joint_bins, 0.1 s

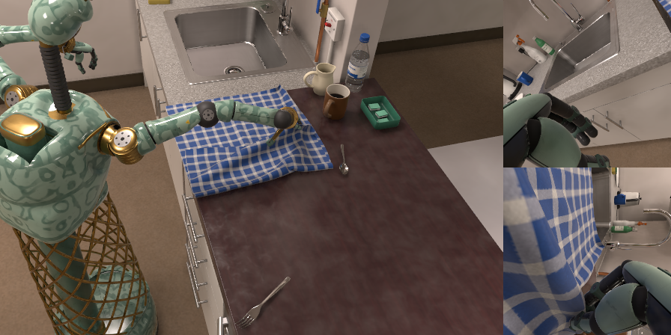R joints 111 34 -52 37 -84 64 41, 517 -498 47, 50 -41 -76, 69 72 6, 0, tips 11 31 106, 18 41 105, 3 42 106. L joints 147 70 64 134 93 75 -126, 346 190 103, 0 0 -100, -98 17 0, 22, tips 13 -22 105, 18 -57 106, 4 -57 106. Torso joints 682. Camera -709 -927 1173, 63 30 -72, 48 -88 5

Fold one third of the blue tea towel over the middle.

125 133 130 121 129 130 133 0 128 128 128 128 128 128 128 128 128 128 128 128 128 128 128 128 71 128 128 128 128 128 128 128 128 128 128
